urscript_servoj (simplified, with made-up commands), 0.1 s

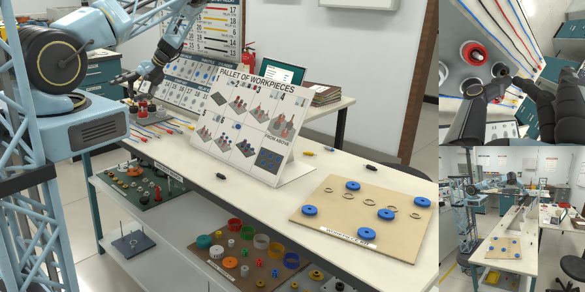R joints 2 70 51 85 -13 44 -89, 634 505 93, -34 51 -79, -44 65 62, 0, tips 0 -12 175, 30 105 172, 0 10 177, -30 111 168. Torso joints 582. Base. Camera -310 -841 566, 68 62 -41, 67 -74 -1
servoj([0.0373, 1.2156, 0.8915, 1.4829, -0.2351, 0.7737, -1.5539])
rq_move(255)
set_thumb([0.000, -0.012, 0.175])
set_index([0.030, 0.105, 0.172])
set_middle([0.000, 0.010, 0.177])
set_ring([-0.030, 0.111, 0.168])
set_torso([0.582])
set_base([0.000, 0.000, 0.0000])

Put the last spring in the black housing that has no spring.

servoj([0.0362, 1.2189, 0.8902, 1.4812, -0.2363, 0.7721, -1.5550])
set_thumb([0.000, -0.010, 0.175])
set_index([0.030, 0.110, 0.168])
set_middle([0.000, 0.002, 0.173])
set_ring([-0.030, 0.112, 0.168])
